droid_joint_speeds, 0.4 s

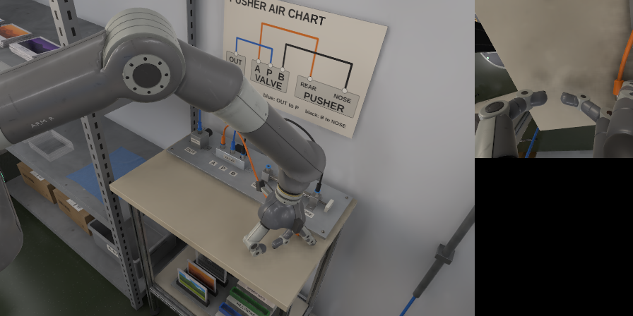R joints 25 62 7 75 -27 62 -23, 630 -222 27, -17 2 -99, 98 -13 -17, 23, tips 0 -24 158, 30 124 157, 0 22 160, -30 123 159. Torso joints 879. Camera 207 -579 752, 50 60 -63, 79 -61 5

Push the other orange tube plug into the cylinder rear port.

[0.04, -0.16, 0.00, 0.36, 0.05, -0.25, 0.09, 0.85, 0.000, 0.000, 0.000, 0.000, -0.006, 0.003, 0.000, 0.000, 0.000, 0.000, 0.000, 0.000, 0.000]
